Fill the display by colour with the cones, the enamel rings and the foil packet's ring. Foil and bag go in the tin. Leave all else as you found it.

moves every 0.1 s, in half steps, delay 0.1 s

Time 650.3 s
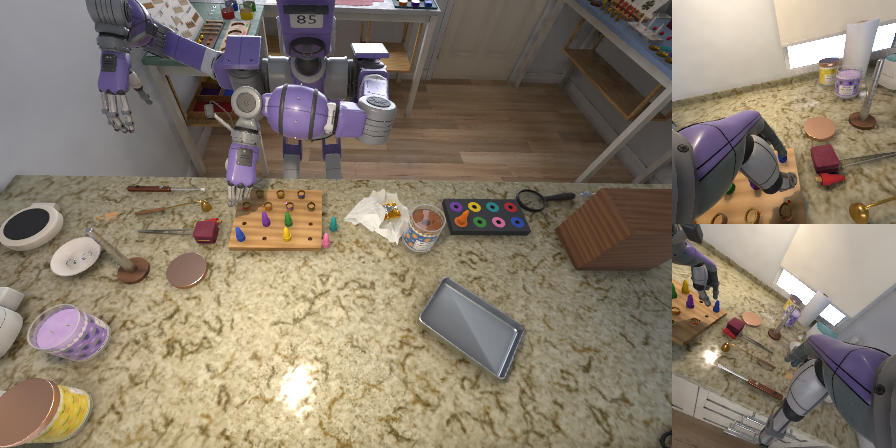C555 R376624423500600499493499400096t515488623i521606624m504606625r487607622e363616508 L437648375462592492477499597015t515475624i515432625m507457574r490460566e526612408

L465564498495496512500e478528496
L482548496497496506500e489534497
L491532496497498504500e494532497
L496518497
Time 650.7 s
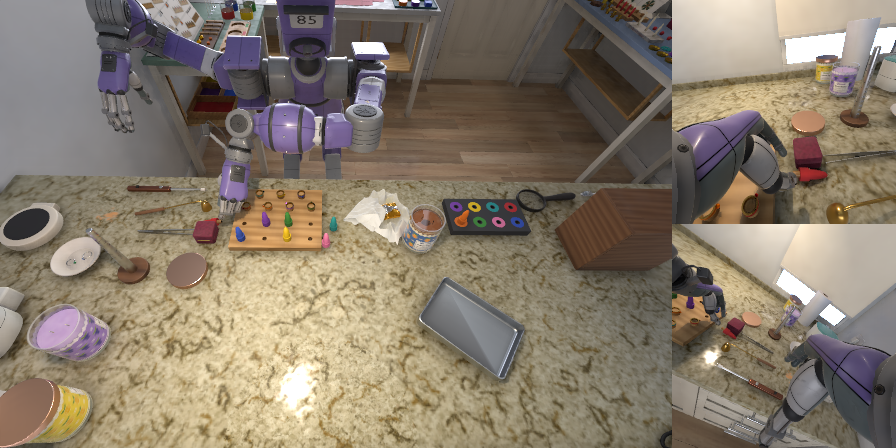C555 R376624423500600499493499400096t515488623i521606624m504606625r487607622e363616508 L429660374456589488474500597015t515475624i515432625m507457574r490460566e520618408

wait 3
L502500499
hold
L502500499
L502500499
hold
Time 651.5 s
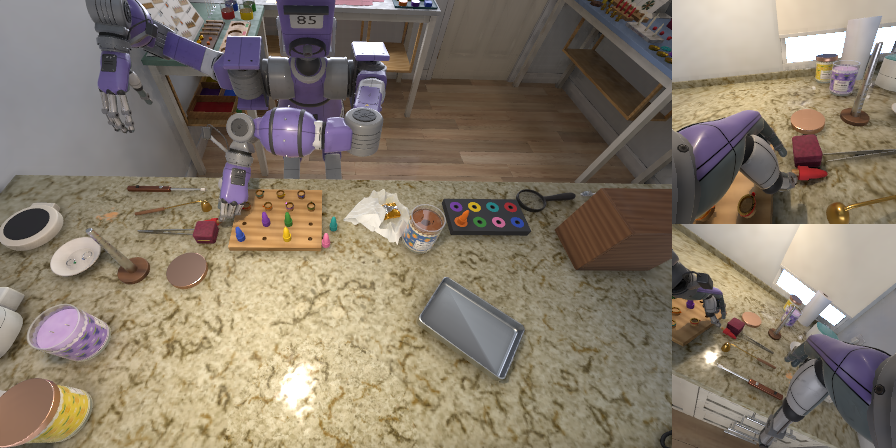C555 R376624423500600499493499400096t515488623i521606624m504606625r487607622e363616508 L429661374456589488474500597015t515475624i515432625m507457574r490460566e520621408

hold
hold
L495516498t500496500i500504500
L491532496
L491536496t500499500i500499500
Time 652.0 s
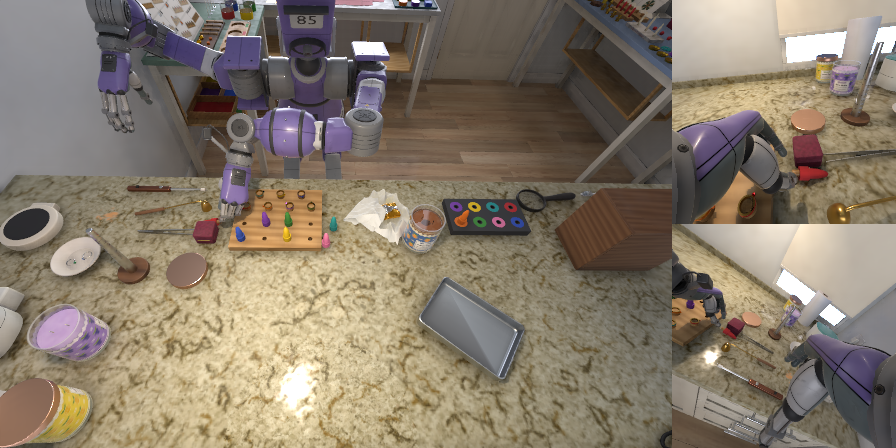C555 R376624423500600499493499400096t515488623i521606624m504606625r487607622e363616508 L429662374456589488474500597014t515474624i515432625m507457574r490460566e520621408

L494532497t500495499i500504499m500500499r500500499
L496522497t500499500i500501500m499500500r500499500
L498516501t500496499i500504499
L497508506t501492498i501507498m500500498r500499498
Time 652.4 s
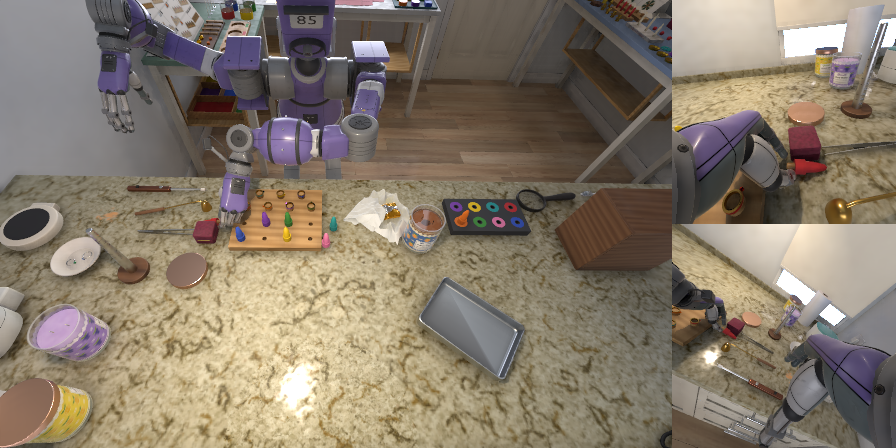C555 R376624423500600499493499400096t515488623i521606624m504606625r487607622e363616508 L428669373456589488474500597008t515469624i515436625m507457573r490460565e518625407

L496502509t501488497i502511497m500500497r500500497
L494500510t501491498i501508498m500500497r500500497
L494500510t499508502i499494502m500500502r500501502
L495500512t499510502i498493502m500500502
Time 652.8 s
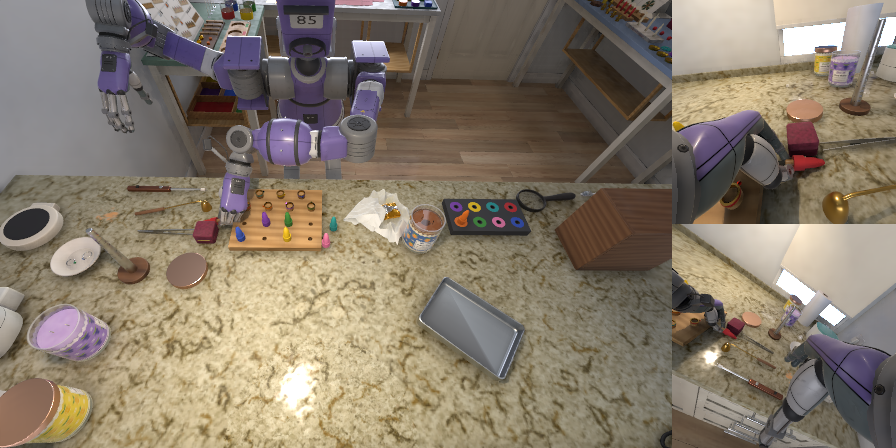C555 R376624423500600499493499400096t515488623i521606624m504606625r487607622e363616508 L427670374456589488474500597000t516463623i516442623m506457571r490459563e517626408

L497500511t499511502i498492502m500500502
Lt499504501i499498501m500499502
L499500503t500499500
hold
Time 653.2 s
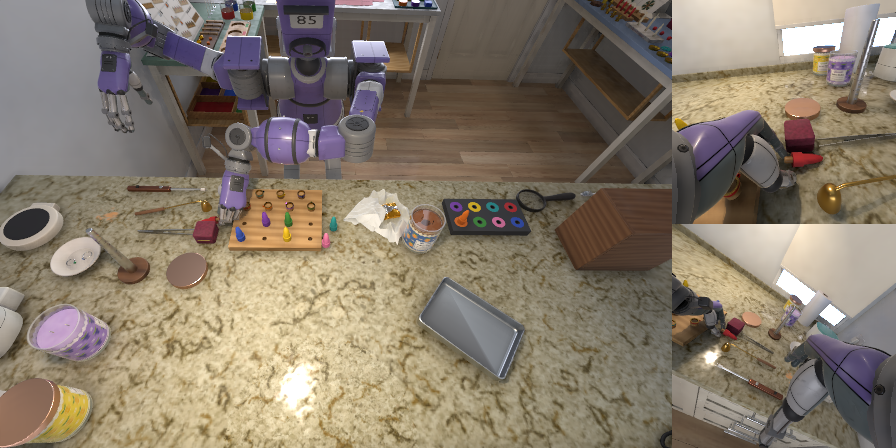C555 R376624423500600499493499400096t515488623i521606624m504606625r487607622e363616508 L426670376456589488474500597013t515473625i515434626m506457573r490460566e517626408

hold
hold
hold
hold
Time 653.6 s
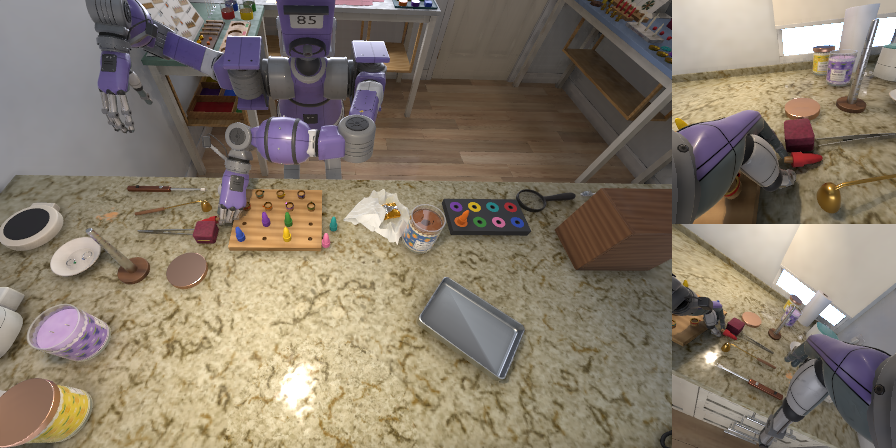C555 R376624423500600499493499400096t515488623i521606624m504606625r487607622e363616508 L426670377456589488474500597010t515471624i515435626m506456574r490460566e517626408

L498500501e498494501
Le498494501
hold
hold
hold
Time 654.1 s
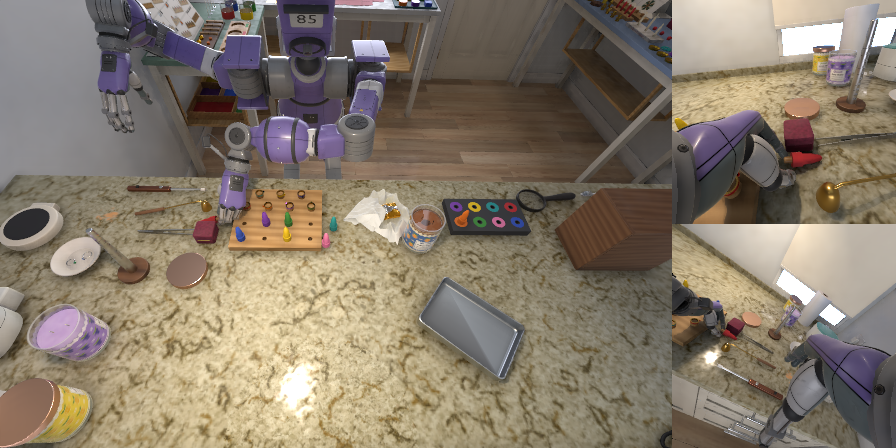C555 R376624423500600499493499400096t515488623i521606624m504606625r487607622e363615508 L426670377456589488474500597010t515471624i515435626m506456574r490460566e516625408

L496500497501504502500
L494500497500510500500
hold
hold
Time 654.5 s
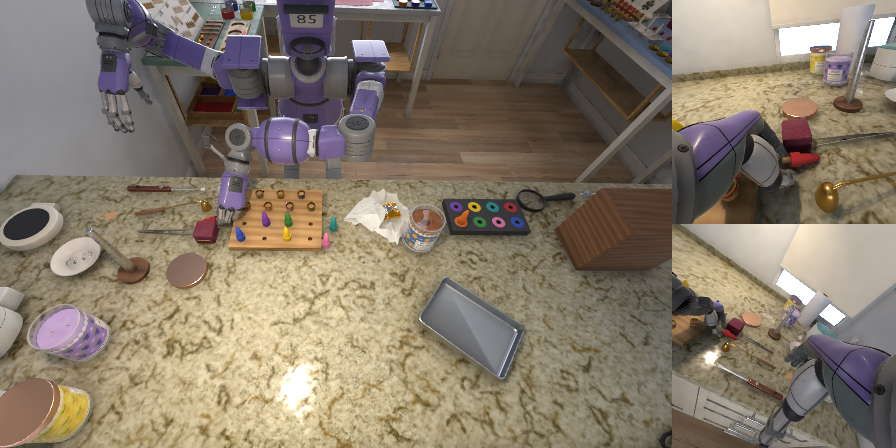C555 R376624423500600499493499400096t515488623i521606624m504606625r487607622e363616508 L425670376455589490478500597010t515471624i515435626m506456574r490460566e517626408

hold
Lt500495500i501507500
hold
Lt500495500i501507500
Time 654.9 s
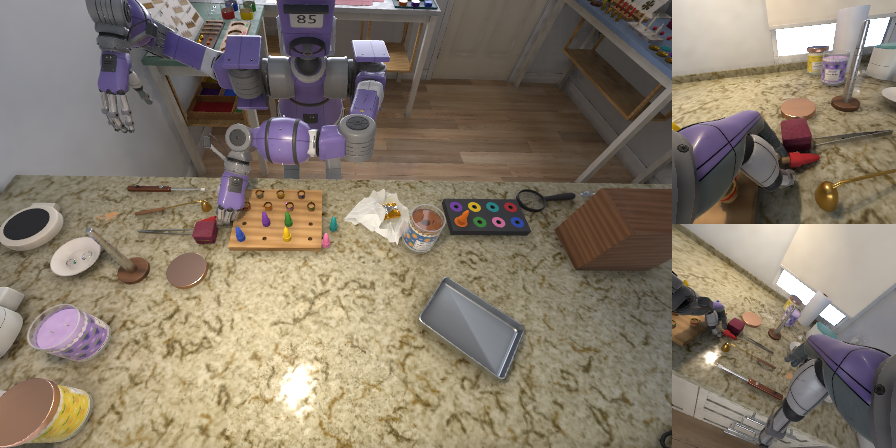C555 R376624423500600499493499400096t515488623i521606624m504606625r487607622e363616508 L425670376455589490479500598009t515470624i515436626m506456574r490460566e517626408

Lt500495500i501507500
Lt500495500i501507500
Lt500499500
Lt500494498i501508497m500500499
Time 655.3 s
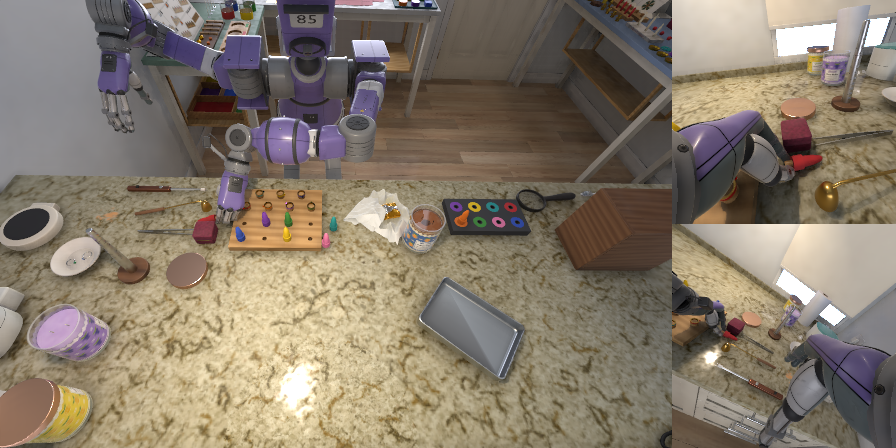C555 R376624423500600499493499400096t515488623i521606624m504606625r487607622e363616508 L425670376455589490478500598000t515465625i516443627m506456575r490460566e517626408

Lt502488495i502511495m500500497r500500497
Lt502482493i502512494
Lm500500497r500500497
Lt502482494i502516494m500500497r500500497
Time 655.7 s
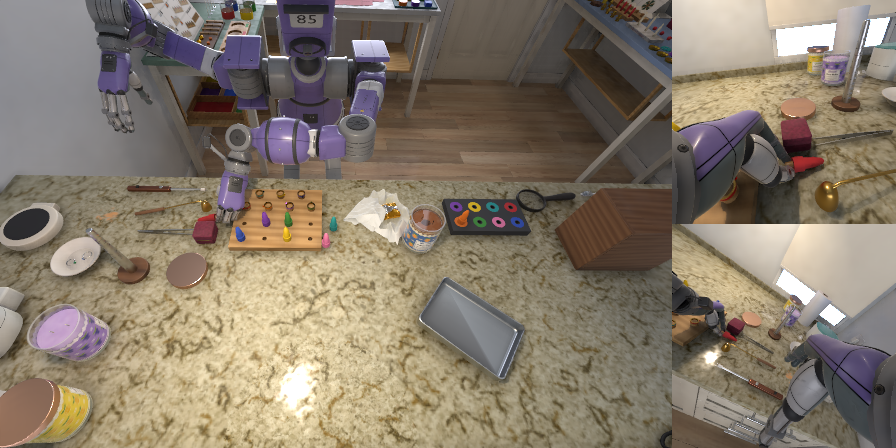C555 R376624423500600499493499400096t515488623i521606624m504606625r487607622e363616508 L425670376455589490478500598000t515465624i516446626m506456572r490460564e517626408

Lt502484495i503517494m500500497
Lm500500497r500500497
hold
Lm500500497r500499497
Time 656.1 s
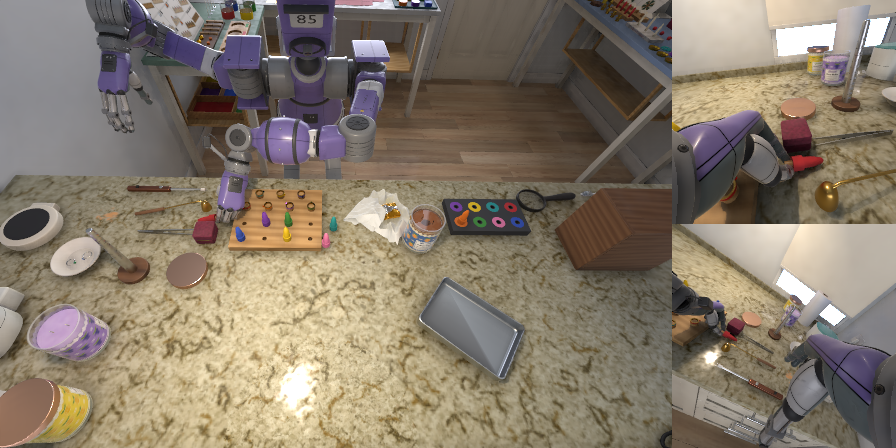C555 R376624423500600499493499400096t515488623i521606624m504606625r487607622e363616508 L425670376455589490478500598000t514464624i516445626m506456569r490460561e517626408

hold
hold
L501482502t503484495m500500497r500499498
L504458503
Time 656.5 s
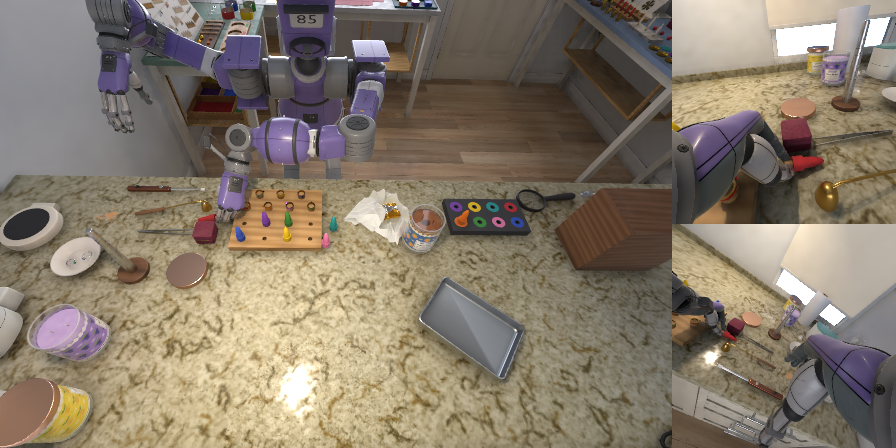C555 R376624423500600499493499400096t515488623i521606624m504606625r487607622e363616508 L425670376455589490478500598000t514464624i516445626m506456566r490459558e517626408

L516436500e516460500
L531428495501498502500m500499499r500498499
L560430484501496502500
L588442474502496499500
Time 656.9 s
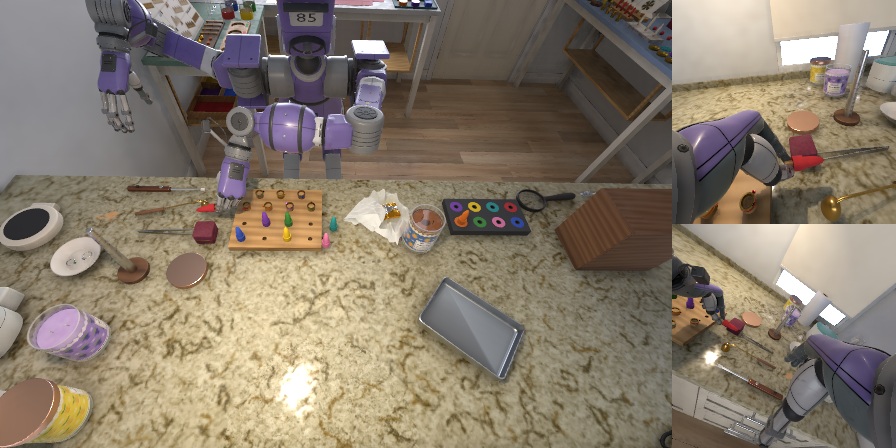C555 R376624423500600499493499400096t515488623i521606624m504606625r487607622e363615509 L430656376455588489478500597000t515464624i516445626m506455563r490457556e520619408

L606454466502496499500e595480504
L615464461500494500500e604486508
L619480459500494500500e605496514
L623490455500492500500e603506520
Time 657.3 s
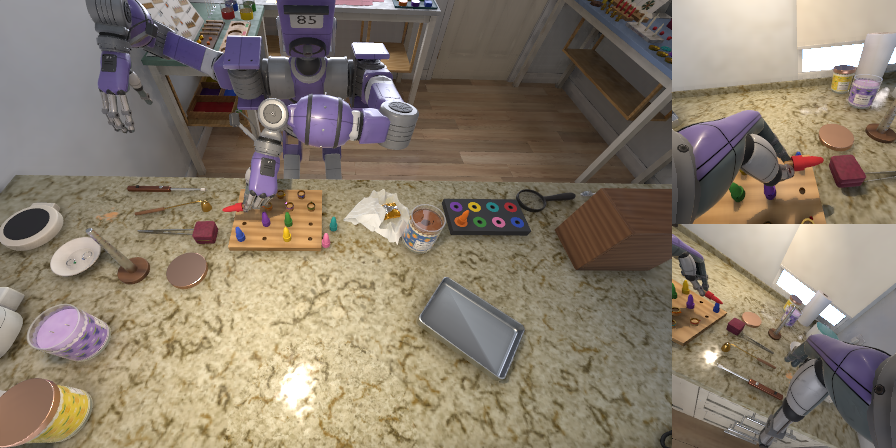C555 R376624423500600499493499400096t515488623i521606624m504606625r487607622e363616508 L453647368455588488474500596000t515464624i516445626m506455563r490456555e540615408

L627494453500492500500e600510526
L624496456502492499500e594510532
L623498459501492497500e588508537
L626500460499492498500e586512542
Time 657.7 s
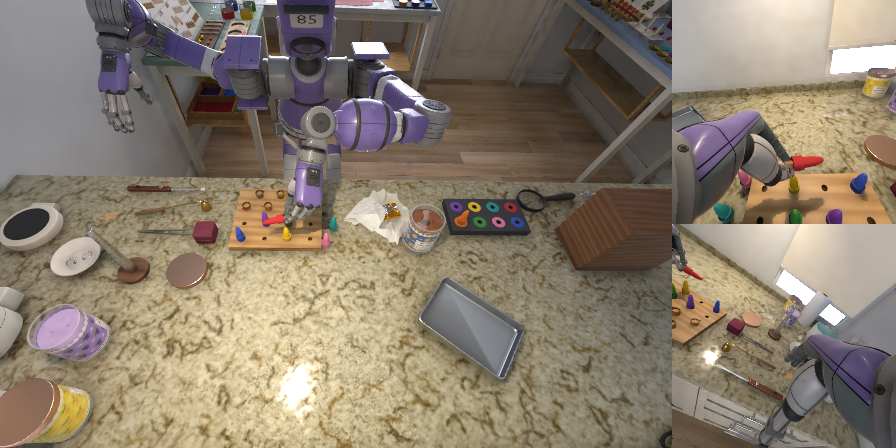C555 R376624423500600499493499400096t515488623i521606624m504606625r487607622e363616508 L479646359456589486468500595000t515464624i516445626m506455563r490456555e561617413

L625506458500492500500e574516542
L621512456500492500500e568518543
L614516459500494500500e558520541
L618522462500494500500e554522542
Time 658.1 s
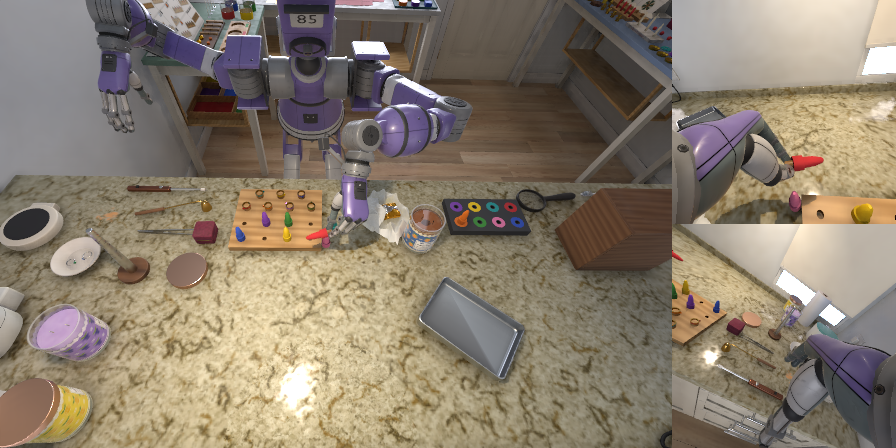C555 R376624423500600499493499400096t515488623i521606624m504606625r487607622e363616508 L505648350457589483463500593000t515464624i516445626m506455563r490456555e577620422

L614528464500494500500e546520539
L602538466500494500500e536520533
L582546472
L556548482499496498500
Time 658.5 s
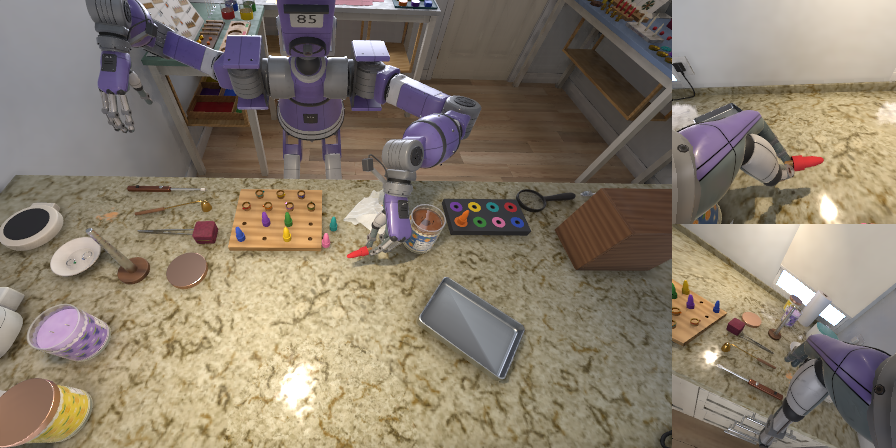C555 R376624423500600499493499400096t515488623i521606624m504606625r487607622e363615508 L528654342457589482460500592000t515464624i516445626m506455563r490456555e587624430

L531540490
L512530496
L502516499
Lt504484495
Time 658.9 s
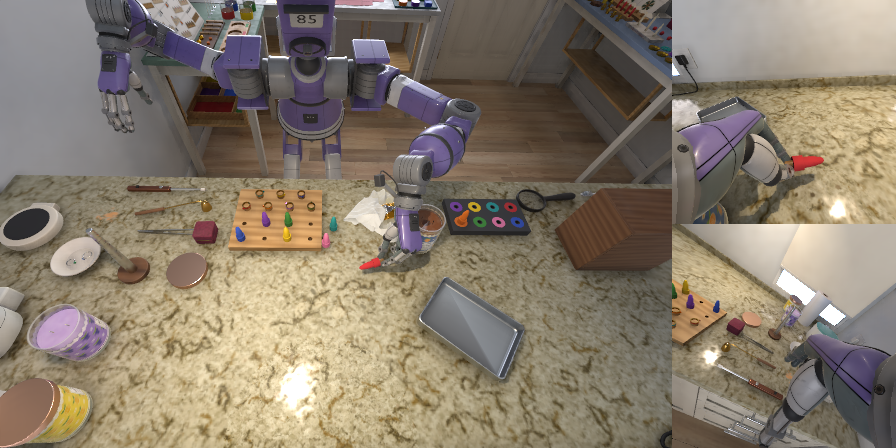C555 R376624423500600499493499400096t515488623i521606624m504606625r487607622e363616508 L534662340458589481459500591000t515464624i516445626m506455563r490456555e590628433

hold
hold
L485504497
L468508492
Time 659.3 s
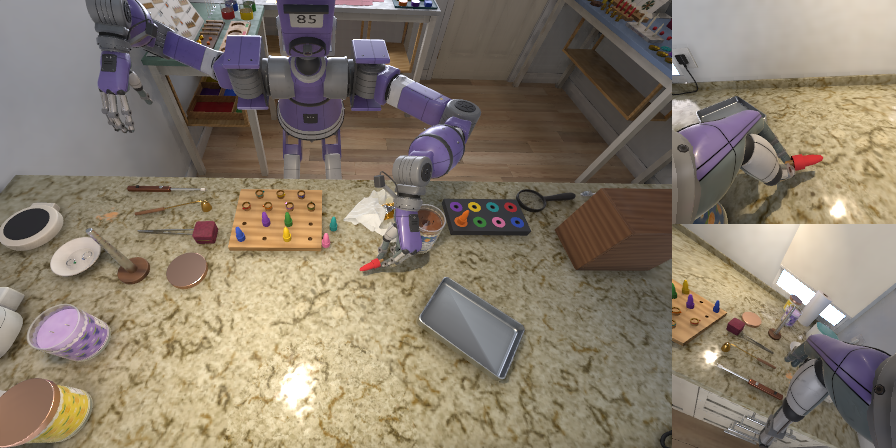C555 R376624423500600499493499400096t515488623i521606624m504606625r487607622e363616508 L534662340458589481458500591000t516464625i516445626m506455563r490456555e590629433

L466518491
L474526494
L485530497
L495526498
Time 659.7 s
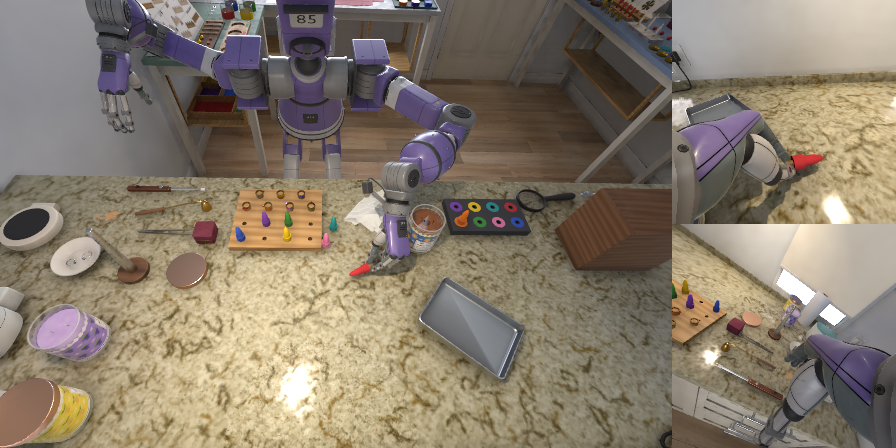C555 R376624423500600499493499400096t515488623i521606624m504606625r487607622e363615508 L528667339458589481459500591000t516464625i516445626m506455563r490456555e586630429

L497518499
L498510501
L500504500
hold
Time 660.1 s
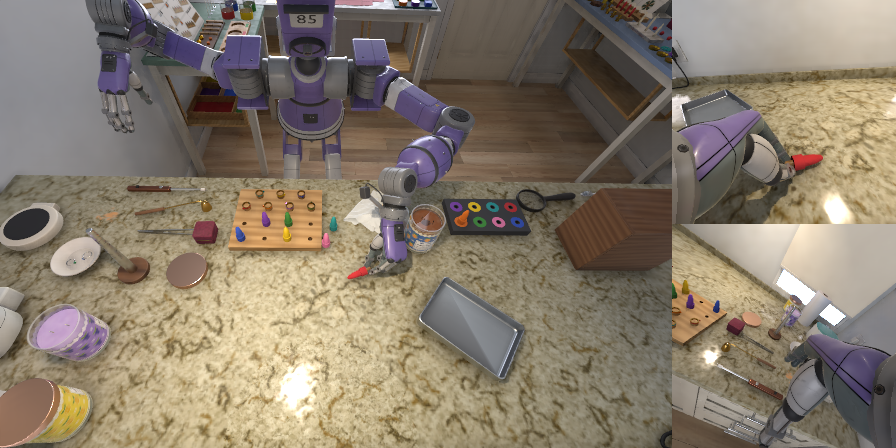C555 R376624423500600499493499400096t515488623i521606624m504606625r487607622e363615508 L527670339458589481458500591000t516464625i516445626m506455563r490456555e586632429

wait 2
Lt501492497i501508497
Lt499500500i500501500
Lt500501500i500499500
Lt500501500i500498500
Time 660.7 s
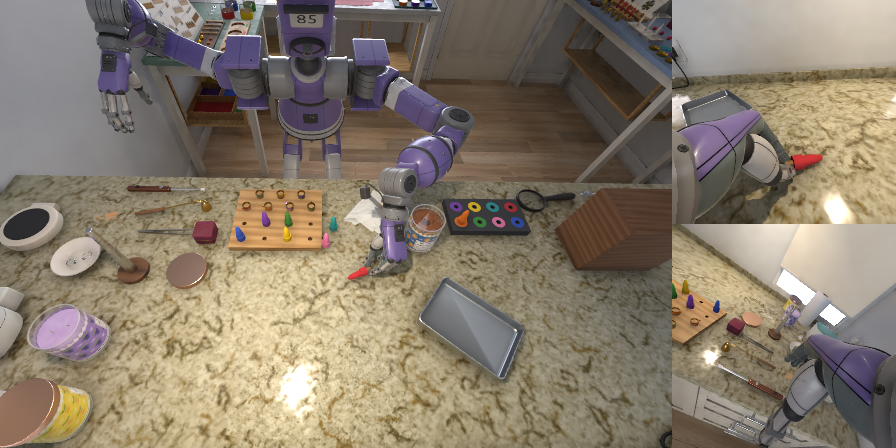C555 R376624423500600499493499400096t515488623i521606624m504606625r487607622e363616508 L527670339458589481458500591000t516465625i516444626m506455563r490456555e586632429

Lt501502500i500498500
Lt501502500i500497500
Lt500508499i499491499m500502503r500502504
Lt499512499i499486499m500501503r500503506
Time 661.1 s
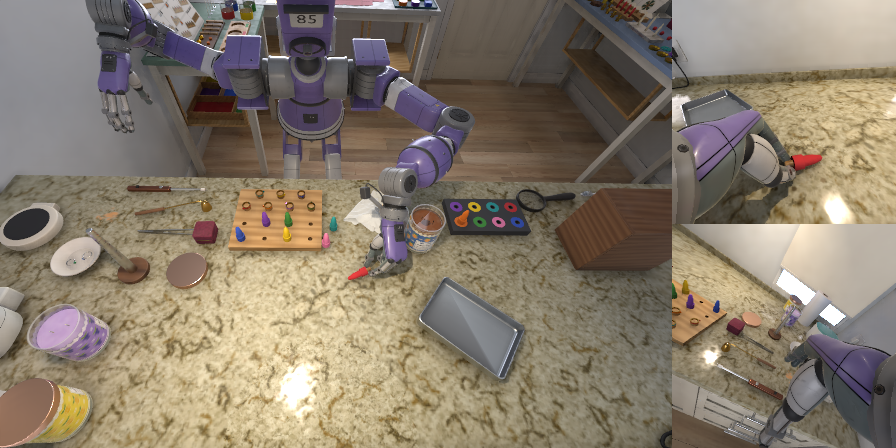C555 R376624423500600499493499400096t515488623i521606624m504606625r487607622e363616508 L527670339458589481458500591004t516467625i516442626m506455563r490456555e586632429

Lt499508499i499489499m500501507r500502507
Lt499504500r500501506
Lm500500506r500501504
Lm500500505r500501503
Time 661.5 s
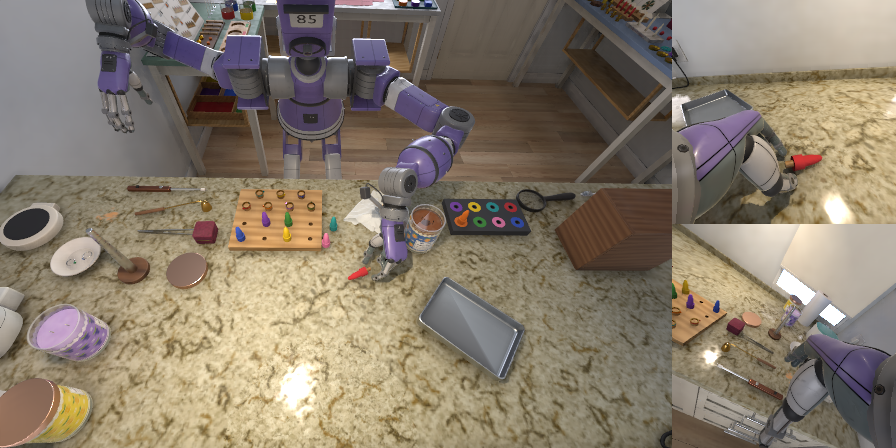C555 R376624423500600499493499400096t515488623i521606624m504606625r487607622e363616508 L527670339458589481458500591019t515477624i515429625m506457569r490459563e586632429

Lm500500502
Lm500500502r500500501
L498500501503500496500
L496498500505500488500e485482485
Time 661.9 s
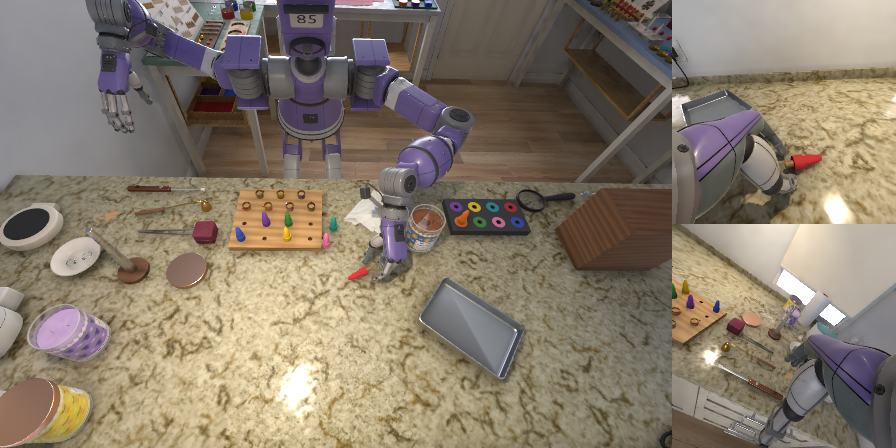C555 R376624423500600499493499400096t515488623i521606624m504606625r487607622e363616508 L527670339458589481458500591019t515477624i515429625m507457573r490460566e586632429

L489494497510502476500
L486494494514504463500
L480496492518504452500
L478494493521504446500
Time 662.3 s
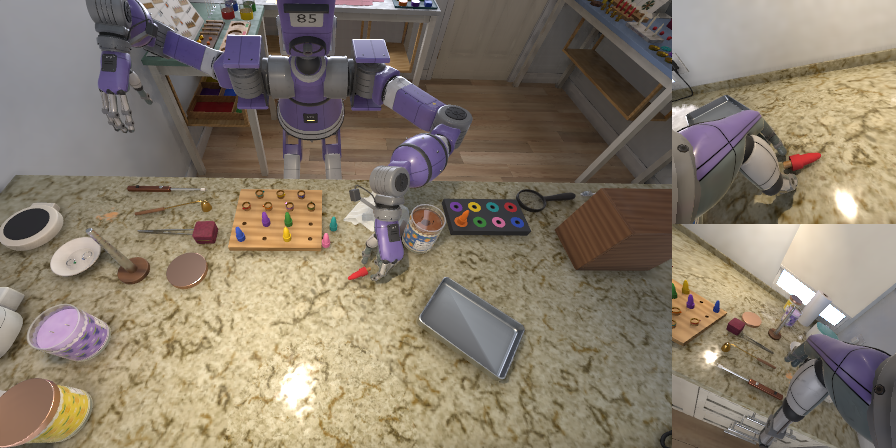C555 R376624423500600499493499400096t515488623i521606624m504606625r487607622e363615508 L526669338473596487460501592019t515477624i515429625m507457574r490460566e580628424

L477496494524504442500
L476498493523504440500e398462453
L477502492523504440500
L479504491523504440500
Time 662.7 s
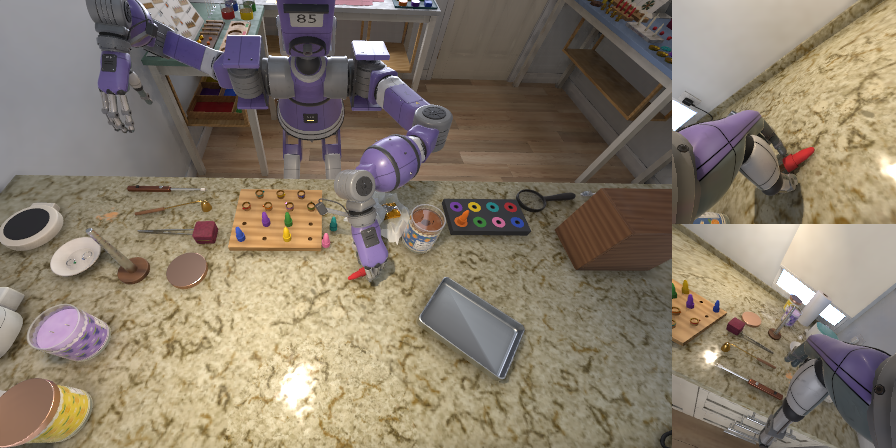C555 R376624423500600499493499400096t515488623i521606624m504606625r487607622e363615508 L523669337513599503463502593019t515477624i515429625m507457574r490460566e561620413

L479508491521504441500
L477514492521504441500
L479514495520504444500
L484512495518504452500
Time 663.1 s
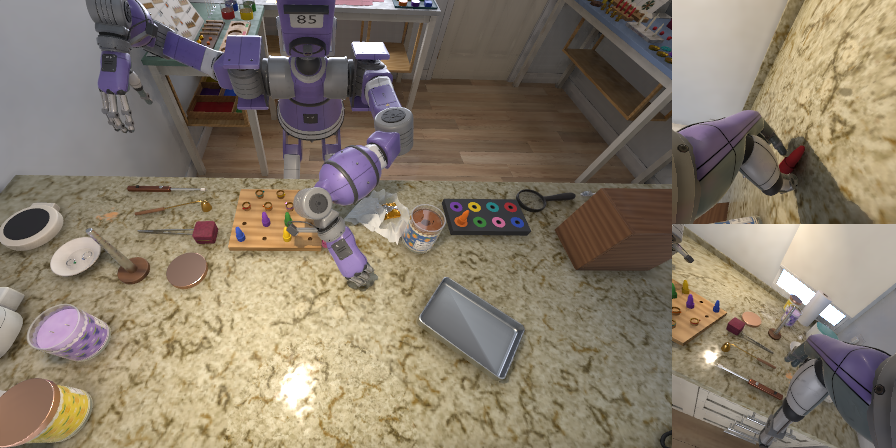C555 R376624423500600499493499400096t515488623i521606624m504606625r487607622e363616508 L520670336553583518467502594019t515477624i515429625m507457574r490460566e536620407

L488510495514504463500
L492508498509502475500e445534507
L495506498505502484500e466528504
hold
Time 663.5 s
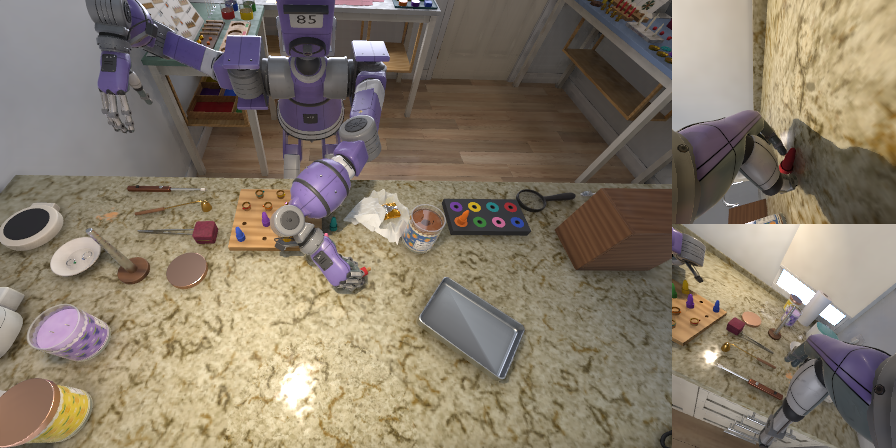C555 R376624423500600499493499400096t515488623i521606624m504606625r487607622e363616508 L518671336574563524469500595019t515477624i515429625m507457574r490460566e518627407

hold
hold
L501500497500498500500t500495500i500504500
L501502497
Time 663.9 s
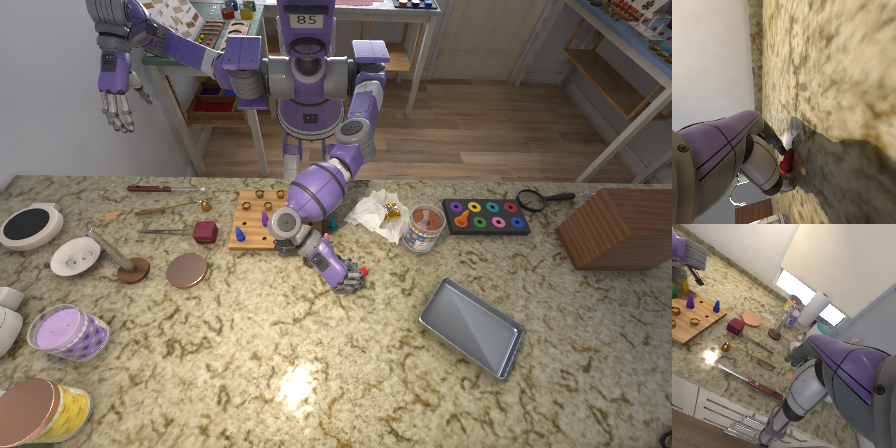C555 R376624423500600499493499400096t515488623i521606624m504606625r487607622e363616508 L518671336576560524469500595019t515477624i515429625m507457574r490460566e517629408

Li500504500
Lt500496500i500504500
Lt500496500i500504500
Lt500496500i500504500
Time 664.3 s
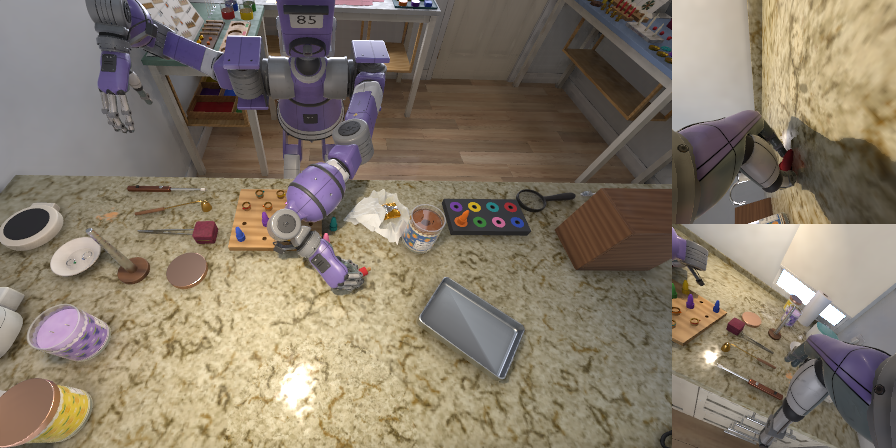C555 R376624423500600499493499400096t515488623i521606624m504606625r487607622e363616508 L518672335576560525468500595012t515472624i515433625m507457574r490460566e515629408

Lt500496500i500505500
Lt500496500i500505500
Lt500496500i500505500
Lt500499500i500501500
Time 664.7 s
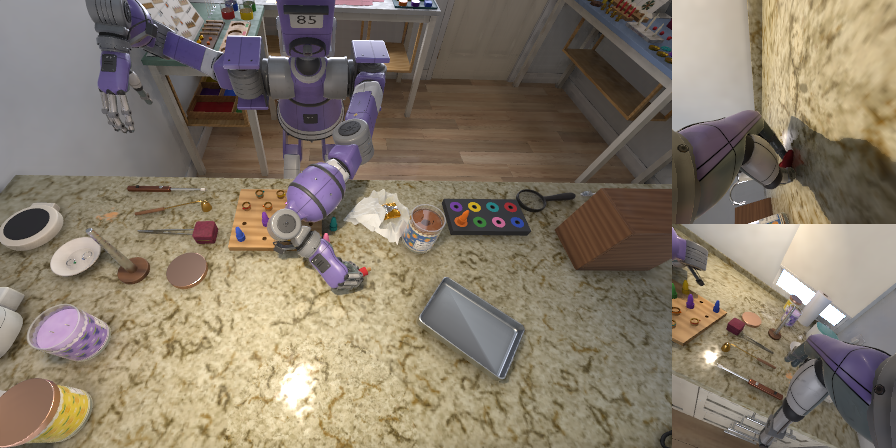C555 R376624423500600499493499400096t515488623i521606624m504606625r487607622e363616508 L518672335576560525468500595005t515467624i515438626m507457574r490460566e515629408

Lt500494498i501506498m500500499r500500499
Lt501489496i502511496m500500497r500500497
L500498500t501486495i502514495
L497480499m500500497r500500497e500498500
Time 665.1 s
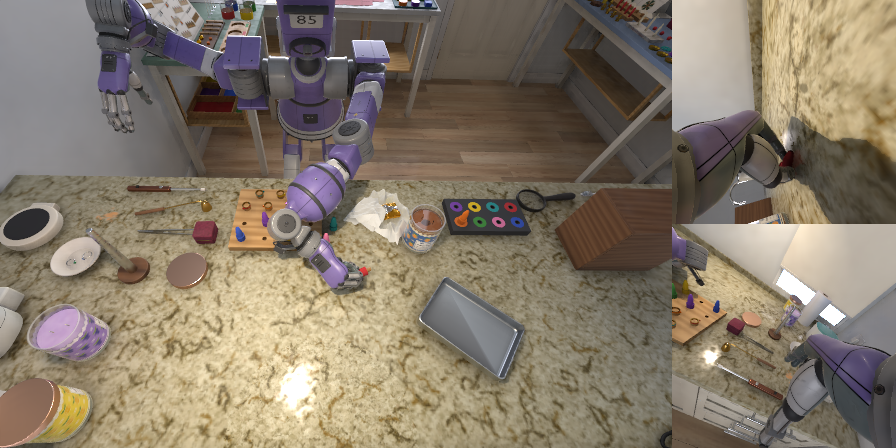C555 R376624423500600499493499400096t515488623i521606624m504606625r487607622e363616508 L518672335576560525468500595003t515466624i516440625m507456573r490460565e515629408

L501460497499500503500t501486496m500500497r500500497e507490496
L518438495496498509500m500500497e536472495
L540424494495498516500m500500497r500500497
L574424494492498527500
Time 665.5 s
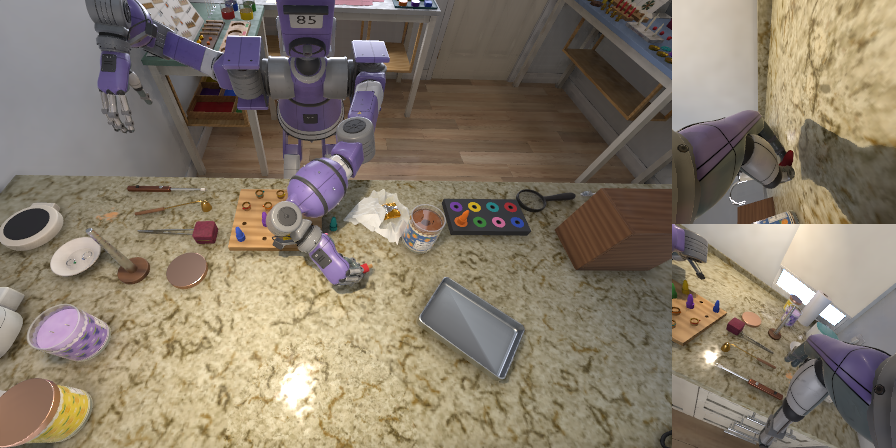C555 R376624423500600499493499400096t515488623i521606624m504606625r487607622e363616508 L519664335574563525468501595002t515466624i516440625m507456569r490460561e519627407

L606432498488498533500i502514495m500500497r500499497
L629442504487496539500
L634454510485496544500e654478538
L636464516484496547500t502486495m500500497r500499498e652492555
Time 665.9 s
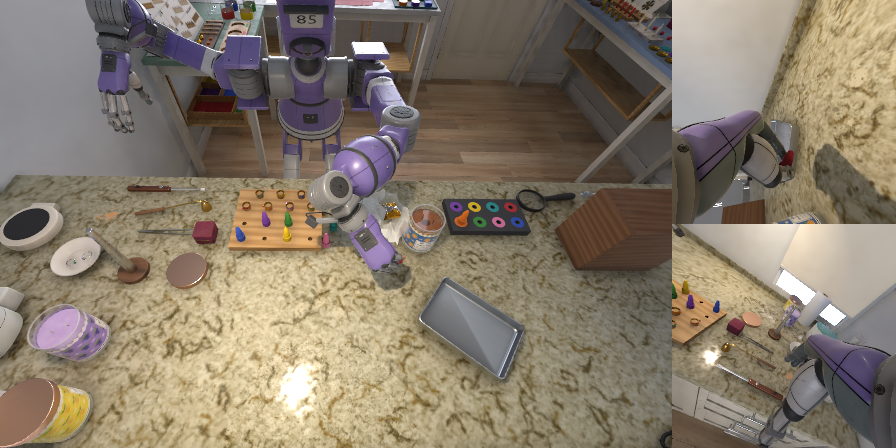C555 R376624423500600499493499400096t515488623i521606624m504606625r487607622e363616508 L539650334557580520467500594002t515465624i516440625m507456566r490459558e547618409

L634476522482496548500e638506563
L631486530481496549500e630522574
L633494540480496552500m500499499r500498499
L635496548480496552500
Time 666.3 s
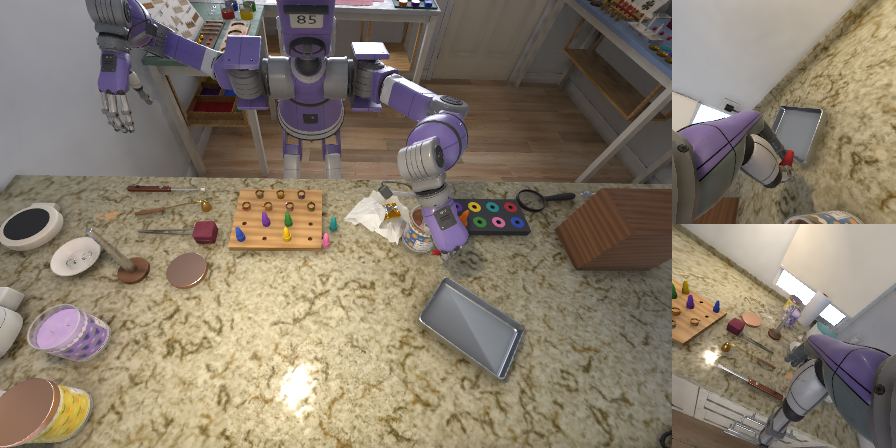C555 R376624423500600499493499400096t515488623i521606624m504606625r487607622e363616508 L566645338525596509464501593002t515465624i516440625m507456564r490458556e577618422

L639500557481496553500
L637506565480496552500
L630508574478496552500e570522614
L619508584479496550500
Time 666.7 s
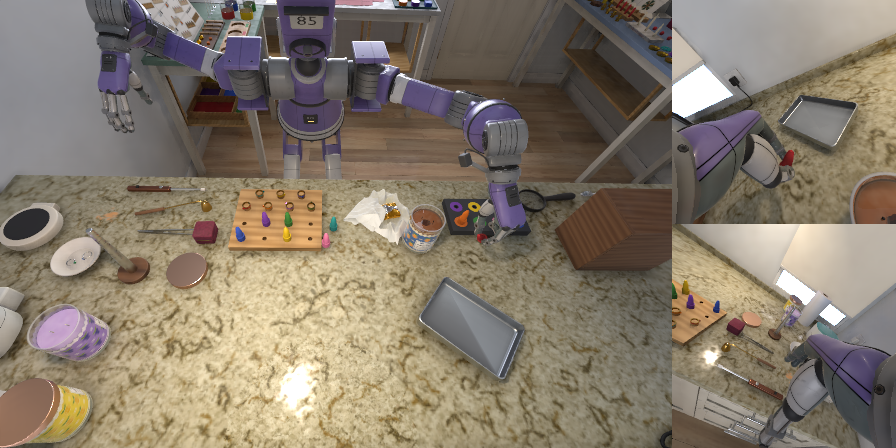C555 R376624423500600499493499400096t515488623i521606624m504606625r487607622e363616508 L593645349488599495461500592003t515465624i516440625m507455563r490456555e598626444

L612504590480496547500
L603504590481496544500
L596504587481496542500
L586508585484498538500
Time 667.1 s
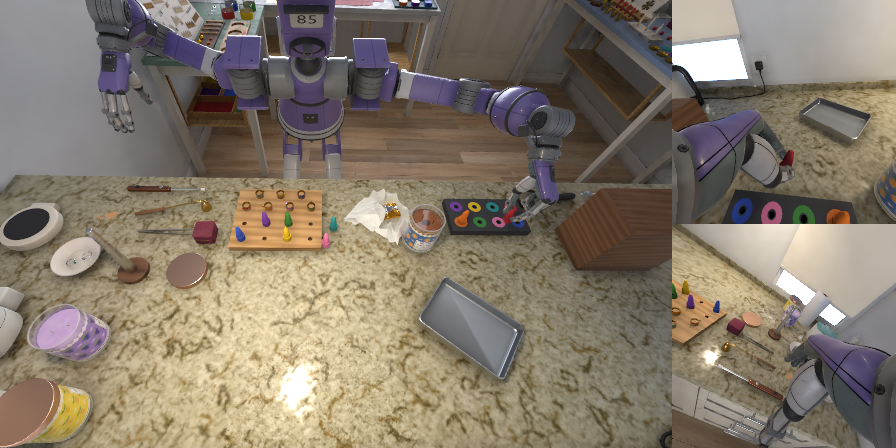C555 R376624423500600499493499400096t515488623i521606624m504606625r487607622e363616508 L616645367455587480459500591003t515465624i516440625m507455563r490456555e607629467

L576510582487498532500
L556512572490498524500
L539512561492498518500
L520516542495500512500
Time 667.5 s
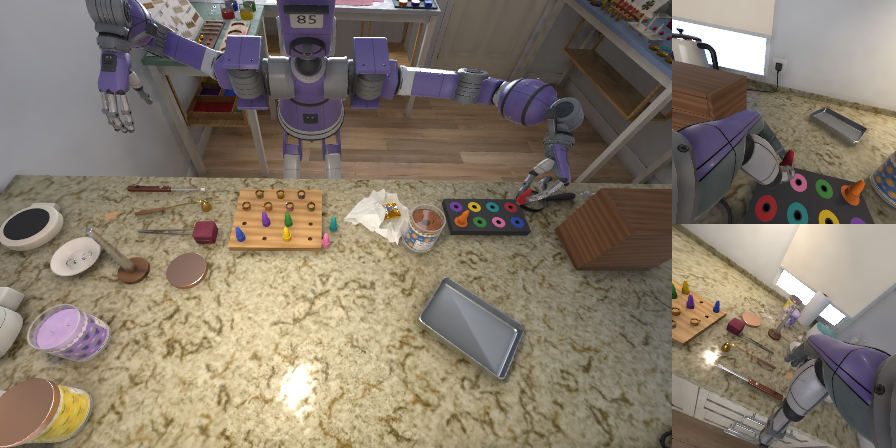C555 R376624423500600499493499400096t515488623i521606624m504606625r487607622e363616508 L631647384437572470457500590003t515465624i516440625m507455563r490456555e609628479

L508518523498500505500
L502512508
L501504502
hold
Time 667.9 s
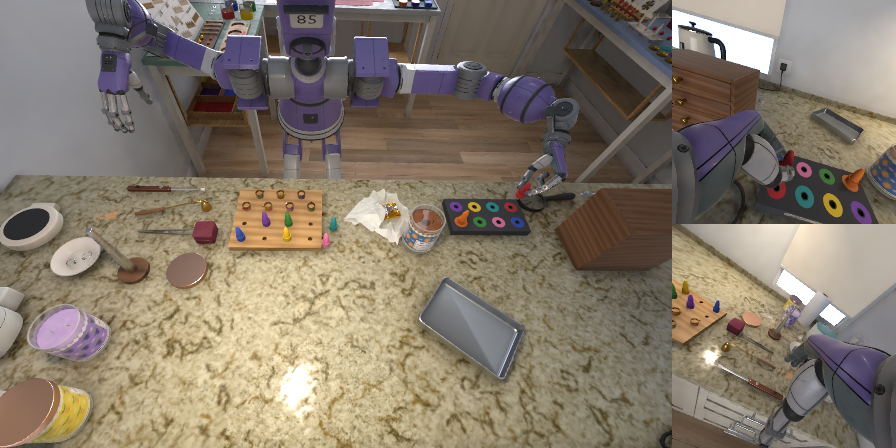C555 R376624423500600499493499400096t515488623i521606624m504606625r487607622e363616508 L634649390434568468457500590003t515465624i516440625m507455563r490456555e609627484

hold
hold
L500514500499500498500
L500528500496500497500
L500534500495500496500
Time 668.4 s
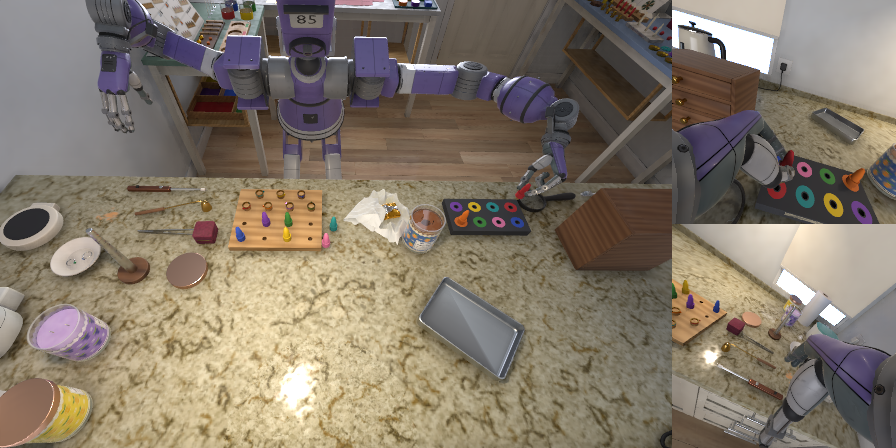C555 R376624423500600499493499400096t515488623i521606624m504606625r487607622e363616508 L634650390434568468457500590003t515465624i516440625m507455563r490456555e609627484

L500530500
L500528500499500498500
L500524500499500498500
L500520500
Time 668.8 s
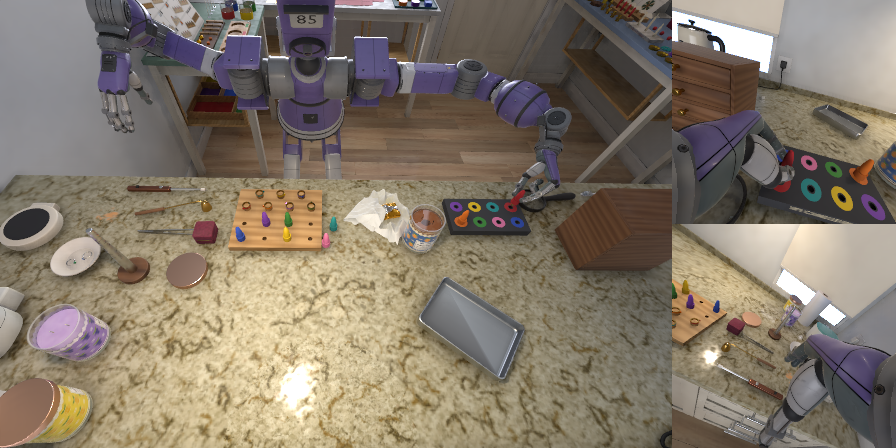C555 R376624423500600499493499400096t515488623i521606624m504606625r487607622e363616508 L634657390435569467457503590003t515465624i516440625m507455563r490456555e609627485

L500514500
hold
hold
hold
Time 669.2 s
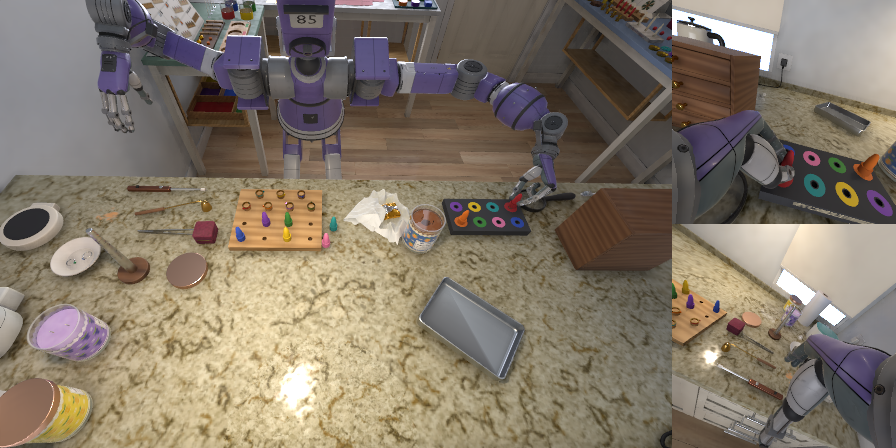C555 R376624423500600499493499400096t515488623i521606624m504606625r487607622e363616508 L634660390436569466457504590003t515465624i516440625m507455563r490456555e609627485

L500508500t501493498i501507498
L500514500t499500500i500501500
Lt500501500i500499500
Lt500501500i500498500
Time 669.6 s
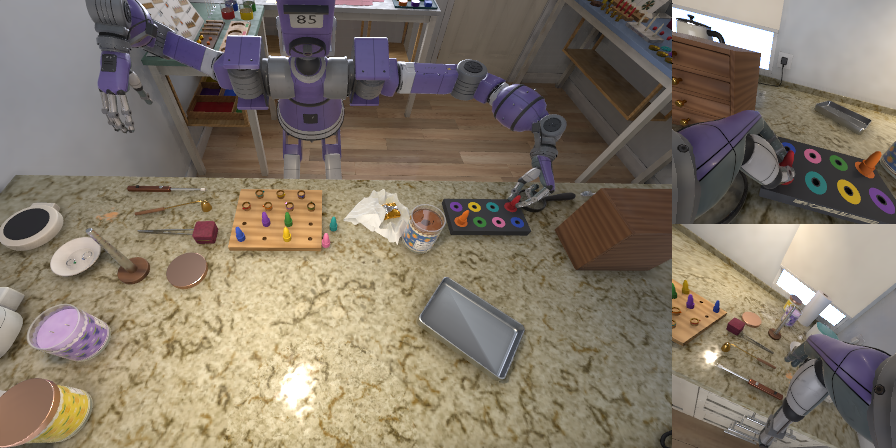C555 R376624423500600499493499400096t515488623i521606624m504606625r487607622e363616508 L634662390436569466457504590004t515467624i515440626m507455563r490456555e609627485

Lt500502500i500498500
L502496499t500503500i499497500
L505478502t500509500i499492500m500502503r500502504
L509458504t500509500i499492500m500503505r500501505
L506438506503500494500i500494500m499501507r500501505
